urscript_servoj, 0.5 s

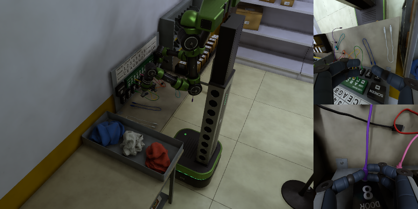R joints 2 9 75 -31 -73 -91, 548 -268 74, 11 16 -98, -15 98 14, 3, tips 0 -10 127, 12 11 131, -12 9 132. L joints 39 -16 142 -1 -108 -138, 300 323 314, 10 -46 -88, 24 87 -43, 22, tips 0 20 129, 12 -19 130, -12 -19 130. Torso joints 760. Base. Camera -438 1565 1490, 36 -65 -67, -87 -48 1
servoj([0.0326, 0.1541, 1.3129, -0.5461, -1.2815, -1.5921]) # right
rq_move(249) # right
set_thumb([0.000, -0.010, 0.127]) # right
set_index([0.012, 0.011, 0.131]) # right
set_middle([-0.012, 0.009, 0.132]) # right
servoj([0.6780, -0.2877, 2.4851, -0.0120, -1.8808, -2.4050]) # left
rq_move(211) # left
set_thumb([0.000, 0.020, 0.129]) # left
set_index([0.012, -0.019, 0.130]) # left
set_middle([-0.012, -0.019, 0.130]) # left
set_torso([0.760])
set_base([0.000, 0.000, 0.0000])

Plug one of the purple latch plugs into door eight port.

rq_move(224) # right
set_thumb([0.000, -0.017, 0.128]) # right
set_index([0.012, 0.018, 0.131]) # right
set_middle([-0.012, 0.017, 0.132]) # right
rq_move(210) # left
set_thumb([0.000, 0.021, 0.129]) # left
set_middle([-0.012, -0.018, 0.130]) # left
set_base([0.000, 0.000, 0.0004])
